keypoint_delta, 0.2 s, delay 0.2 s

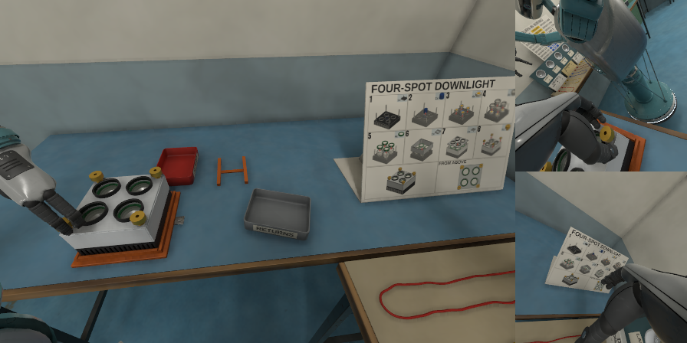R 350 105 198, 0 100 0, 47 0 88, 96, tips 15 -12 123, 21 106 124, 4 106 125. L -357 319 227, 0 100 0, -90 0 44, 42, tips 15 -18 124, 21 -75 125, 4 -75 125. Base. Camera 438, 0 66 75, 100 0 0

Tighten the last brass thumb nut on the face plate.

R500500500t500500500 L500501500507500498496500504t500495500i500504500m501505500 B500500500
